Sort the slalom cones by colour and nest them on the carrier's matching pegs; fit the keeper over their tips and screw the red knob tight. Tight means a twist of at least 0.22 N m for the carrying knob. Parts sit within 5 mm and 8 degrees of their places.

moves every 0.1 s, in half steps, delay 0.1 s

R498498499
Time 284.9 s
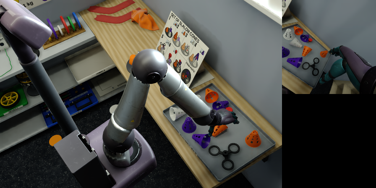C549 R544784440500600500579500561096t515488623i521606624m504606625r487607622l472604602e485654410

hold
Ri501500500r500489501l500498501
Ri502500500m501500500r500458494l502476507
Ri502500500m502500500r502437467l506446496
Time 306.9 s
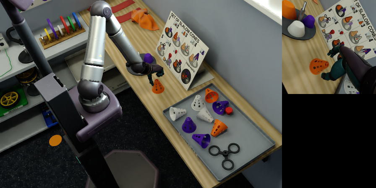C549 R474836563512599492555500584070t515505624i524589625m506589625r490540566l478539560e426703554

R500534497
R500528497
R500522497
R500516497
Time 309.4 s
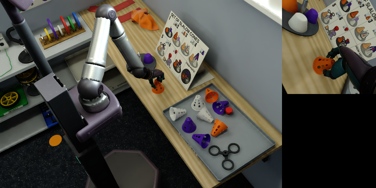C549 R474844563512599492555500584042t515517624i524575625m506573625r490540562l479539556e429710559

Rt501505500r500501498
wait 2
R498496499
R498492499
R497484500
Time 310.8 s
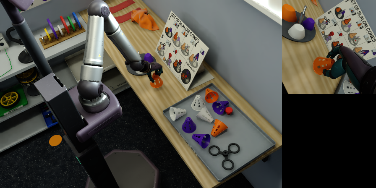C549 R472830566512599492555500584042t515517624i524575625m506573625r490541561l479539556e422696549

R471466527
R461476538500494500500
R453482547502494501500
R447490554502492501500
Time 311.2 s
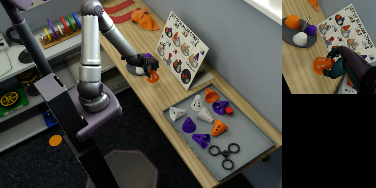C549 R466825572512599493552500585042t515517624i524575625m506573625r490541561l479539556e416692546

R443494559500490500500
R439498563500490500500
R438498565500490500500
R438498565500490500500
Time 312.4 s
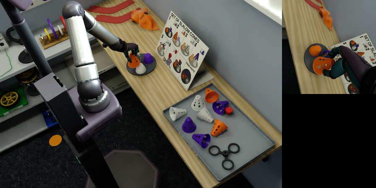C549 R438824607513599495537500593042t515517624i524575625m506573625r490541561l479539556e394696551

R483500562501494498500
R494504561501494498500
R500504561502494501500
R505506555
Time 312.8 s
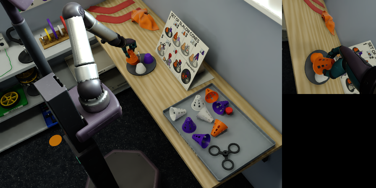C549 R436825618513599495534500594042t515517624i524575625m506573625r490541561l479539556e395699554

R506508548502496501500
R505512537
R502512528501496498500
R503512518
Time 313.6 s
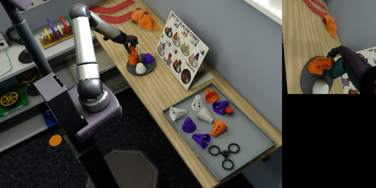C549 R437829628513599496531500595042t515517624i524575625m506573625r490541561l479539556e398705559

hold
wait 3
R498500496
R498504496
R497512495
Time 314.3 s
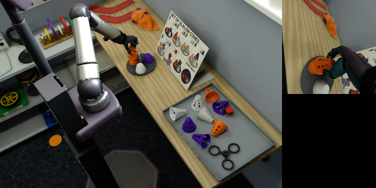C549 R437830627513599496531500595042t515517624i524575625m506573625r490541561l479539556e398705559

R500518494
R498522496
R498526496
R497530495
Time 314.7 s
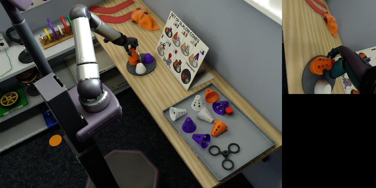C549 R437833627513599496531500595042t515517624i524575625m506573625r490541561l479539556e398708561

R495532493
R497528495
R498524496
R500516497
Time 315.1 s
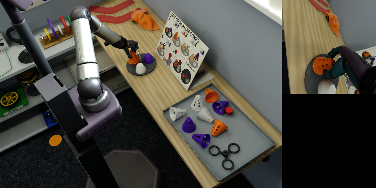C549 R436839626513599496531500595042t515517624i524575625m506573625r490541561l479539556e397712564

R500512497
hold
hold
hold
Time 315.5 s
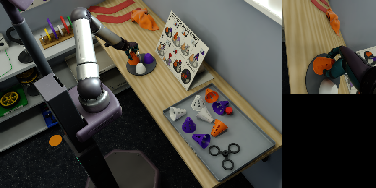C549 R436841626513599496531500595042t515517624i524575626m506573625r490541561l479539556e396714564

Rt500503500i500498500m500499500
Rt500501500i500499500
Rt500499500i500501500m500501500
Rt500497500i500503500m500503500
Rt500495500i500505500m500506500
Rt500491500i500510500m500512500r500500502l500500502
Rr500499503
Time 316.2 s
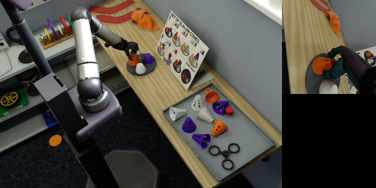C549 R436841626513599496531500595050t515513625i524579626m506578625r490541561l479539556e396714564

hold
Rr500500502l500500502
Rr500500502
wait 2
R500494497t500495500i500505500m500505500
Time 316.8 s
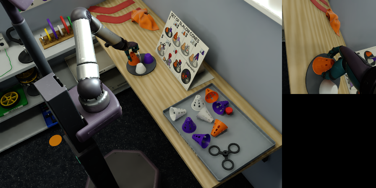C549 R436841626513599496531500595064t515507624i524586626m506586625r490540566l478539559e396714564

R500490497
R500480497l501500501
R500470497t500499500i500502500
R500458497
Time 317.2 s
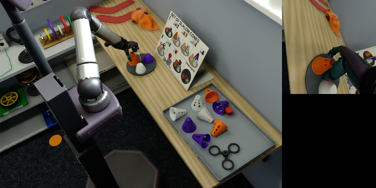C549 R436838626513599496531500595074t515502624i524591626m506591625r490540566l479539560e397711563

R500448497
R501438498
R501434498
R502432494
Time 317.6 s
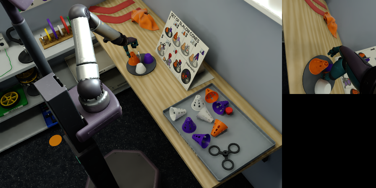C549 R436828627513599496531500595074t515502625i524591626m506591625r490540566l479539560e398704558

R506434487
R514442475498498499500
R522452463498494499500
R535462448498492496500
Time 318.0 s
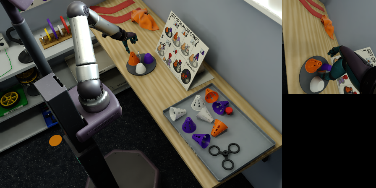C549 R438818623514599496530500595074t515502625i524591626m506591625r490540566l479539560e401696551

R544468435498490496500
R553478421498488496500
R560486414500486494500
R562490408498486493500e560470456
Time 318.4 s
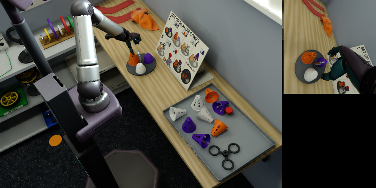C549 R447814611517598496523500597074t515502625i524591626m506591625r490540566l479539560e410689543

R562492405498486493500e557474454
R563492404498486493500e560474449
R566492404500486494500e567478445
R568490405500486494500
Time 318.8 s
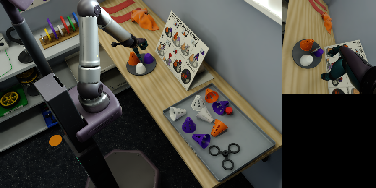C549 R458813595522598497515500599074t515502625i524591626m506591625r490540566l479539560e420685535

R566488406500486494500
R565490405500486494500
R565492402500486494500
R565492402500486494500
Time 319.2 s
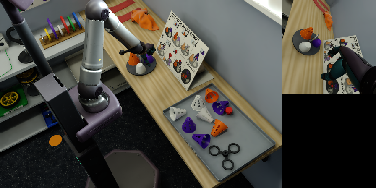C549 R470811579526597499506499600074t515502625i524591626m506591625r490540566l479539560e431682523

R565490402498486493500
R563490404500486494500
R566490404500486494500e526496459
R565492402500486494500
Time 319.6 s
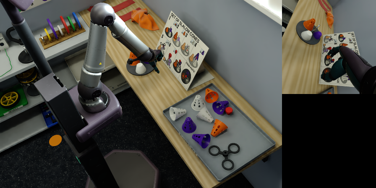C549 R481809562529596501497499600074t515502625i524591626m506591625r490540566l479539560e437680514

R565492402500486494500
R562492402501486493500
R562494402501486493500
R565494402501486493500
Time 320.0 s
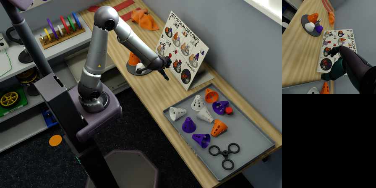C549 R492808546533594504489499599074t515502625i524591626m506591625r490540566l479539560e441681508

R567494402500486494500
R567496402501484493500
R563500401501482493500
R562506402502480491500
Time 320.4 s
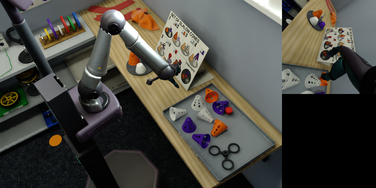C549 R504808529536593508479499598074t515502625i524591626m506591625r490540566l479539560e449684504

R562512402502478491500
R562518402502474491500
R562520402502472491500
R563520401502472491500
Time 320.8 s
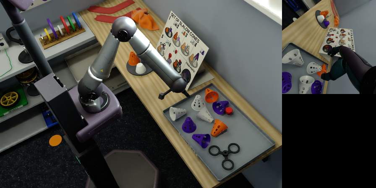C549 R515810512539591515465499594074t515502625i524591626m506591625r490540566l479539560e460691498

R566522401502472491500
R567524402505472491500
R566526404505472491500
R566524406505472491500
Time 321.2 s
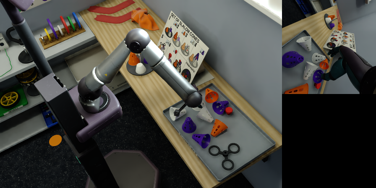C549 R527814496540588524449499586074t515502625i524591626m506591625r490540566l479539560e471702490

R565522408505474491500
R560522414505474491500
R552524420504476493500
R542532433502480494500e533578444
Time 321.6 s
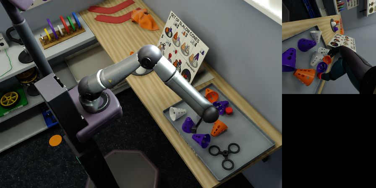C549 R538818481540585534436500577074t515502625i524591626m506591625r490540566l479539560e480716479

R536536447504484495500
R530544465503490497500
R521546482503494497500
R514546496
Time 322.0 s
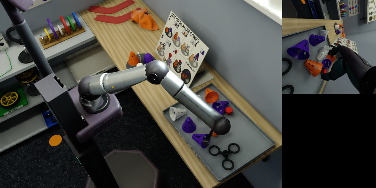C549 R543826473538584538430499571074t515502625i524591626m506591625r490540566l479539560e485729472

R509544502
R505538504
R500532503
R500520503
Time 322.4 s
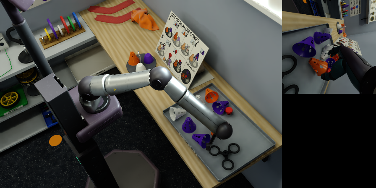C549 R545833474538584539430499571074t515502625i524591626m506591625r490540566l479539560e486735471

R499514502
hold
hold
hold
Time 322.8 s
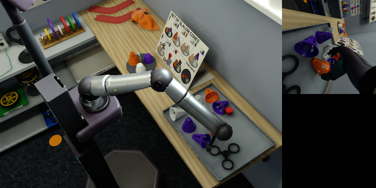C549 R545835474539584538430500571074t515502625i524591626m506591625r490540566l479539560e487736471

hold
hold
R496498502
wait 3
R497502503
R499506504
R500516506
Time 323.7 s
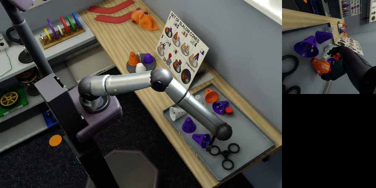C549 R545835474539584538430500571074t515502625i524591626m506591625r490540566l479539560e487737471

R502524507
R502532507
R503536508
R505538510
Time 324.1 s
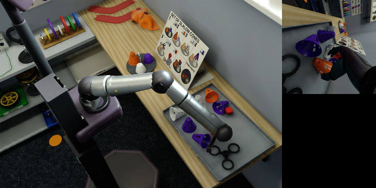C549 R546840475539584538430499571074t515502625i524591626m506591625r490540566l479539560e488741471

R505540510
R503536508
R502532507
R500522506
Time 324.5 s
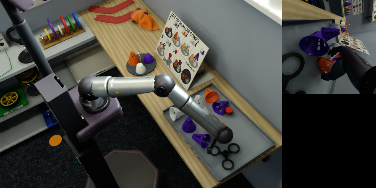C549 R547847477538584539430499571074t515502625i524591626m506591625r490540566l479539560e489747471

R500514503
R499506502
hold
hold
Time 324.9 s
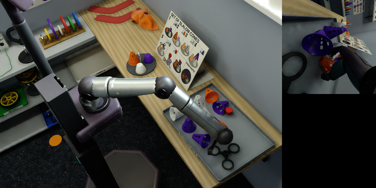C549 R547849477539584538430500571074t515502625i524591626m506591625r490540566l479539560e489749471

Rt500504500i500496500m500495500
hold
Rt500504500m500495500
Rt500504500i500496500m500495500
Rt500504500m500495500
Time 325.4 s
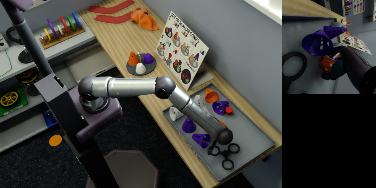C549 R547849477539584538430500571066t515506625i524588626m506586625r490540566l479539560e489749471

Rt500504500i500496500m500495500
Rt500504500i500496500m500495500
Rt500504500i500496500m500495500
Rt500504500i500495500m500495500
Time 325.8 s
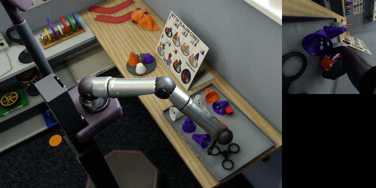C549 R547849477539584538430500571055t515511625i524582626m506580625r490540566l479539560e489749471

Rt500504500i500495500m500495500
Rt500504500i500495500m500495500
Rt500499500i500494500m500500499
Ri500494500m500501500
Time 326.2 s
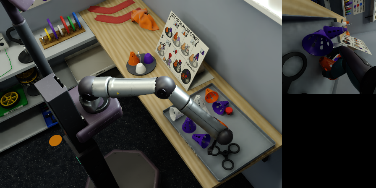C549 R547849477539584538430500571048t515513625i524576626m506576626r490540566l479539560e489749471

Ri500494500
Ri500494500
Ri500494500
Rt500502500i500498500m500499500
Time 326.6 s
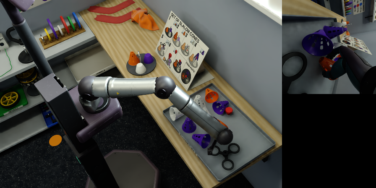C549 R547849477539584538430500571046t515512625i524570626m506577626r490540566l479539560e489749471

Rt500507499i500498499m500497499r500500499l500500499
Rr500500497l500500497
Ri499497499m500497499
Rt501505500i499496499r500500497l500500497
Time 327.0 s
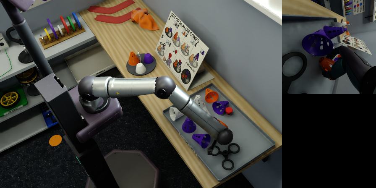C549 R547849477539584538430500571044t515513624i524569626m506575625r490540564l479539558e489749471

hold
Rr499501498l500501498
hold
hold
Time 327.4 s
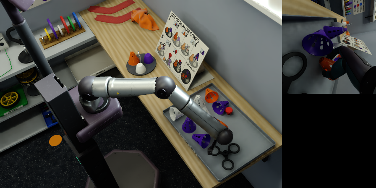C549 R547849477539584538430500571044t515513624i524569625m506575625r490541561l479540555e489749471

R499494502
R497488500
R497478500499502502500
R496468499
R496458499499504502500
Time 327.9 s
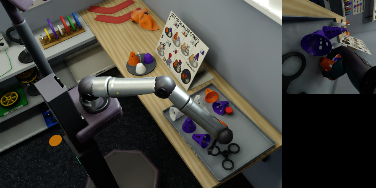C549 R547847477538584538430499572044t515513624i524569625m506575625r490541561l478540555e489746472

R493448499497504500500e492448503
R489442504497508503500
R486438509495510506500
R480440520493516508500
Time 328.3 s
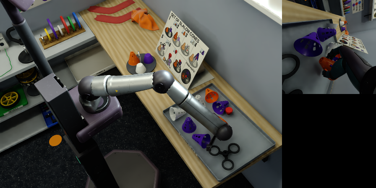C549 R546839477539585535433500574044t515513624i524569625m506575625r490541561l478540555e487736473

R475444529492522509500
R466450539492528512500
R461456548491534513500
R455462557491538516500
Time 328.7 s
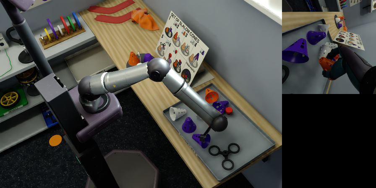C549 R542830482538589526444499583044t515513624i524569625m506575625r490541561l478540555e483722481

R453466560490542518500
R450470563491542519500
R452470561491542519500
R450470563494542519500
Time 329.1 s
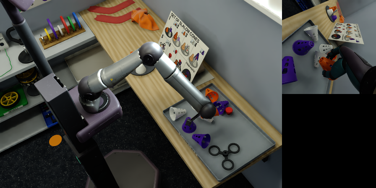C549 R534824492533594512466500594044t515513624i524569625m506575625r490541561l478540555e477710491

R453470563496544520500
R452470561498544520500
R453470560498542520500e451448537
R451468558498542520500
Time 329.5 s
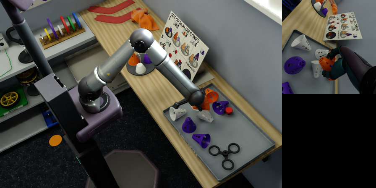C549 R526820502523597503492499600044t515513624i524569625m506575625r490541561l478540555e469700500

R451470558500542521500
R451472558501544520500
R451474558504542520500
R453476560504542520500
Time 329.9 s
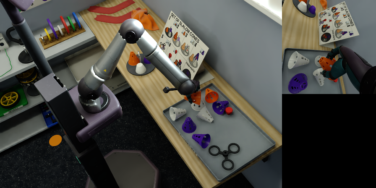C549 R518815513511599498518500598044t515513624i524569625m506575625r490541561l478540555e460692505

R453482560506542521500
R453488560508542521500
R453492560510542519500
R453494560510542519500
